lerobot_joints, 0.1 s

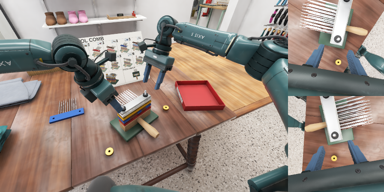R joints 94 38 -87 76 -69 92 -78, 522 -173 182, -15 31 -94, 89 45 0, 57. L joints 108 25 -101 105 -81 63 17, 441 -11 182, 15 -30 -94, -89 -46 0, 57. Torso joints 329. Base. Camera 110 -23 489, 73 -21 -65, -28 -96 0
{"right_j1.pos": 93.8, "right_j2.pos": 38.0, "right_j3.pos": -87.1, "right_j4.pos": 75.6, "right_j5.pos": -68.6, "right_j6.pos": 91.8, "right_j7.pos": -77.9, "right_grip.pos": 52, "left_j1.pos": 107.7, "left_j2.pos": 24.5, "left_j3.pos": -101.2, "left_j4.pos": 105.0, "left_j5.pos": -80.9, "left_j6.pos": 63.4, "left_j7.pos": 16.7, "left_grip.pos": 52, "t1.pos": 329.4, "forward.pos": 0.0, "left.pos": 0.0, "turn_left.pos": 0.0}

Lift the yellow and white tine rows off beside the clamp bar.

{"right_j1.pos": 93.5, "right_j2.pos": 38.0, "right_j3.pos": -87.2, "right_j4.pos": 75.9, "right_j5.pos": -68.9, "right_j6.pos": 91.3, "right_j7.pos": -77.9, "right_grip.pos": 52, "left_j1.pos": 107.3, "left_j2.pos": 24.2, "left_j3.pos": -101.5, "left_j4.pos": 104.8, "left_j5.pos": -81.4, "left_j6.pos": 63.0, "left_j7.pos": 16.8, "left_grip.pos": 52, "t1.pos": 329.4, "forward.pos": -0.1, "left.pos": 0.1, "turn_left.pos": 0.0}
